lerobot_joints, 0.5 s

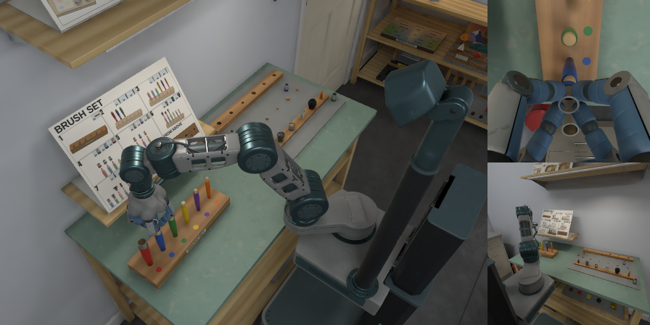R joints -42 -3 26 75 2 79 -94, 495 415 194, 0 0 -100, -73 68 -1, 16, tips 0 -17 155, 17 0 155, 0 17 156, -17 0 156. Torso joints 593. Base. Camera -86 751 1184, 39 -52 -76, -80 -60 0
{"j1.pos": -42.0, "j2.pos": -2.8, "j3.pos": 26.0, "j4.pos": 75.1, "j5.pos": 1.5, "j6.pos": 79.0, "j7.pos": -94.1, "grip.pos": 10, "thumb_x.pos": 0.0, "thumb_y.pos": -17.3, "thumb_z.pos": 155.4, "index_x.pos": 17.2, "index_y.pos": 0.0, "index_z.pos": 155.5, "middle_x.pos": 0.0, "middle_y.pos": 17.4, "middle_z.pos": 155.5, "ring_x.pos": -17.2, "ring_y.pos": 0.0, "ring_z.pos": 155.5, "t1.pos": 593.4, "forward.pos": 0.0, "left.pos": 0.0, "turn_left.pos": 0.0}

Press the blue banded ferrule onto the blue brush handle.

{"j1.pos": -41.9, "j2.pos": -2.8, "j3.pos": 25.8, "j4.pos": 76.3, "j5.pos": 1.4, "j6.pos": 77.9, "j7.pos": -93.9, "grip.pos": 0, "thumb_x.pos": 0.0, "thumb_y.pos": -0.1, "thumb_z.pos": 146.1, "index_x.pos": -12.6, "index_y.pos": 1.0, "index_z.pos": 134.6, "middle_x.pos": 0.0, "middle_y.pos": -13.3, "middle_z.pos": 133.9, "ring_x.pos": 12.8, "ring_y.pos": 1.0, "ring_z.pos": 134.6, "t1.pos": 593.4, "forward.pos": 0.0, "left.pos": 0.0, "turn_left.pos": 0.0}
